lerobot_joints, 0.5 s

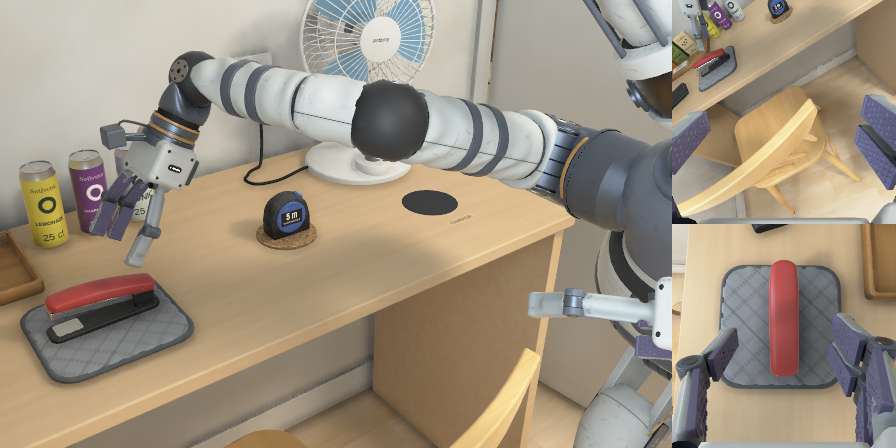R joints 140 -3 -82 78 99 -79 104, 561 -481 868, 55 0 -84, 0 -100 0, 80. L joints 149 64 83 122 -31 -51 107, 343 60 970, -2 -86 -51, -86 27 -42, 120. Torso joints 330. Camera 820 348 1344, -52 -71 -48, -81 59 0
{"right_j1.pos": 140.3, "right_j2.pos": -3.2, "right_j3.pos": -81.8, "right_j4.pos": 77.6, "right_j5.pos": 99.2, "right_j6.pos": -79.0, "right_j7.pos": 103.8, "right_grip.pos": 67, "left_j1.pos": 149.2, "left_j2.pos": 63.9, "left_j3.pos": 82.7, "left_j4.pos": 121.5, "left_j5.pos": -31.0, "left_j6.pos": -51.4, "left_j7.pos": 107.5, "left_grip.pos": 100, "t1.pos": 329.9}

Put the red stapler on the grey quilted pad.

{"right_j1.pos": 144.9, "right_j2.pos": -3.8, "right_j3.pos": -83.7, "right_j4.pos": 79.7, "right_j5.pos": 95.0, "right_j6.pos": -82.5, "right_j7.pos": 103.2, "right_grip.pos": 67, "left_j1.pos": 149.3, "left_j2.pos": 63.9, "left_j3.pos": 82.7, "left_j4.pos": 121.5, "left_j5.pos": -31.0, "left_j6.pos": -51.4, "left_j7.pos": 107.5, "left_grip.pos": 100, "t1.pos": 329.9}
